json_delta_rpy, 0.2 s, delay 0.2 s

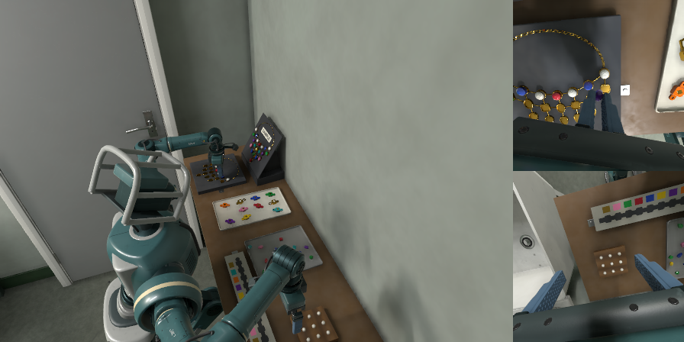R 353 -326 237, 0 0 -100, 0 100 0, 110. L 348 516 67, 1 -1 -100, -31 -95 1, 11. Base. Camera 157 -792 1124, 21 75 -63, 95 -31 -5

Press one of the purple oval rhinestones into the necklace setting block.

{"left": {"position": {"x": -6.7, "y": 44.3, "z": -0.4}, "rotation": {"roll": 0.0, "pitch": -0.2, "yaw": 5.6}, "grip": 0.00}}
